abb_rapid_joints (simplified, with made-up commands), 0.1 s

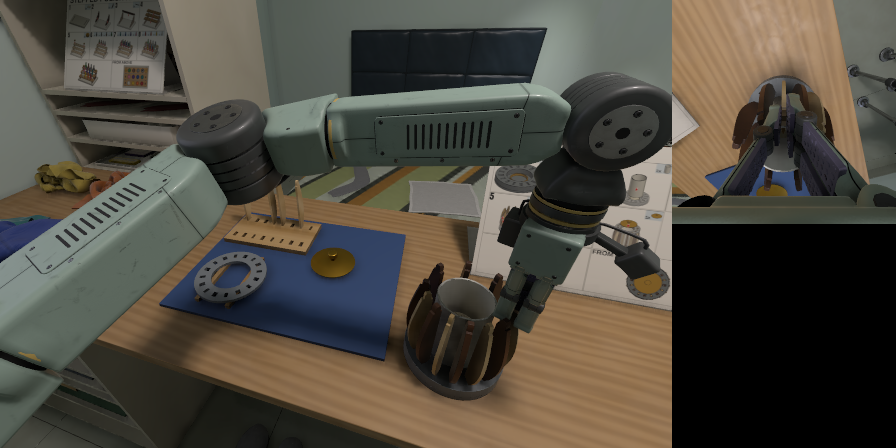R joints 17 105 86 79 76 97 23, 534 -493 938, 0 0 -100, -86 51 0, 5. Torso joints 617. Base. Camera 232 -313 1265, 81 16 -57, 17 -98 -2
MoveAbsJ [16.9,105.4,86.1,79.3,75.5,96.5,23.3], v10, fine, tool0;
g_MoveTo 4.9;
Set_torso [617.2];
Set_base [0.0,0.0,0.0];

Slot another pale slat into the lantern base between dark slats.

MoveAbsJ [16.9,105.4,86.1,79.4,75.5,96.4,23.2], v10, fine, tool0;
g_MoveTo 18.9;
Set_base [-0.2,0.0,0.0];
